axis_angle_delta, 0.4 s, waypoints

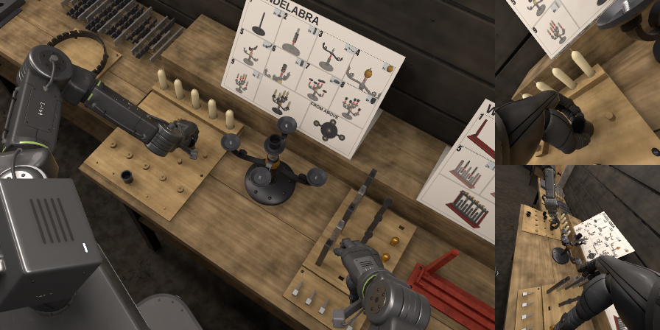R 472 -225 324, 0 0 -100, 44 90 0, 81, tips 13 -10 103, 18 89 104, 3 89 105, -11 90 102, -24 88 86. L 460 339 35, -1 0 -100, -84 -54 0, 22, tips 13 -21 104, 20 -56 105, 4 -56 105, -8 -34 50, -18 -33 45. Base. Camera 188 -290 1190, 28 37 -89, 80 -59 1

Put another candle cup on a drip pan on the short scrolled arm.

right position: 0.0 0.0 0.0
left position: 0.4 -0.5 6.0; rotation: 0.01 -0.13 0.99 3.5; gripper: 0.7; thumb: 0.3 -2.2 -0.8; index: -0.2 1.3 -0.4; middle: 0.0 1.1 -0.4; ring: 0.0 -0.1 -0.2; little: 0.0 -0.1 -0.2
